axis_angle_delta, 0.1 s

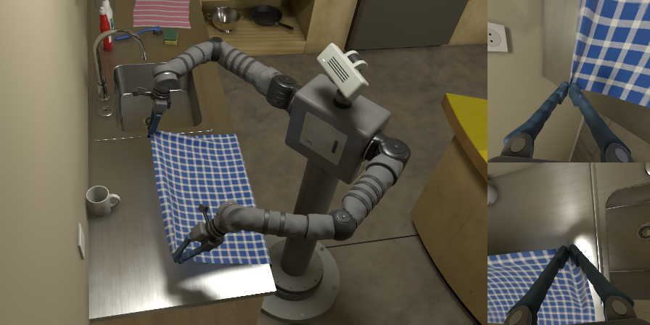R 410 -584 122, 25 -7 -97, -59 -80 -10, 2. L 755 -90 127, 54 -39 -75, -58 47 -67, 2. Camera 1343 523 1567, -55 -38 -75, -64 76 8

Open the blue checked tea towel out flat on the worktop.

right position: 4.8 -3.7 -4.7; rotation: -0.99 -0.02 -0.15 6.8; gripper: 0.5
left position: 4.3 -3.2 -3.9; rotation: 0.04 -0.96 0.27 9.2; gripper: 0.4
